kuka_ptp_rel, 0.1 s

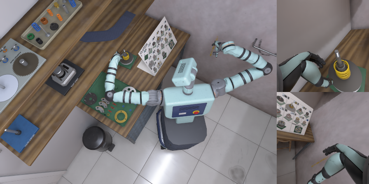R joints 84 104 -25 135 135 -108 95, 395 -266 1096, 0 0 -100, 100 0 0, 81, tips 13 -10 103, 18 89 104, 3 89 105. L joints 14 92 9 101 98 -71 75, 536 471 952, 15 -32 -94, -87 -49 3, 42, tips 13 -11 105, 20 -66 106, 5 -65 105. Torso joints 157. Base. Camera -341 274 2351, 35 5 -93, -9 -99 -8

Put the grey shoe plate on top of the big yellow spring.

R: PTP_REL {A1 0.13, A2 -0.07, A3 0.01, A4 -0.13, A5 0.13, A6 -0.19, A7 0.04}
L: PTP_REL {A1 -4.15, A2 -2.25, A3 3.72, A4 -0.93, A5 0.85, A6 -0.44, A7 -4.62}
L: GRIP(30.8)
